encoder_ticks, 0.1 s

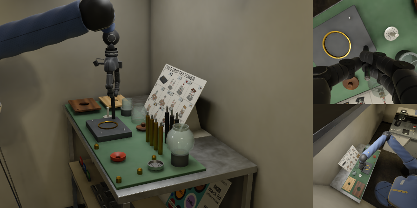R joints 109 20 -99 107 -82 17 108, 686 27 174, -1 0 -100, 36 93 0, 0, tips 0 -15 175, 15 0 174, -15 13 178. Torso joints 599. Base. Camera 482 -1605 643, 24 92 -31, 97 -25 1
3287,2271,923,3267,1111,2237,3281,0,0,-15,175,15,0,174,-15,13,178,599,0,0,2048

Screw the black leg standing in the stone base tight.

3287,2271,923,3265,1111,2238,3280,15,0,-20,176,15,20,178,-15,18,178,599,0,0,2048
